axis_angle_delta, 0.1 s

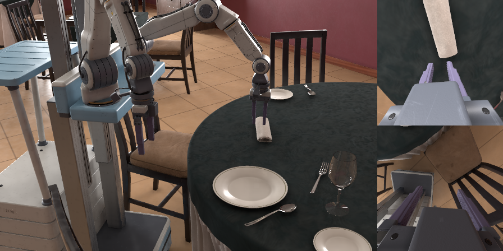R 493 -350 242, 0 0 -100, 0 -100 0, 80. L 785 177 94, 0 0 -100, 100 -2 0, 30. Camera 914 -1396 839, -24 87 -44, 97 25 -4

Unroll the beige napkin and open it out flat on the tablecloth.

right position: 0.0 0.0 0.0
left position: 2.1 0.1 -1.9; rotation: 0.02 -0.05 1.00 9.5
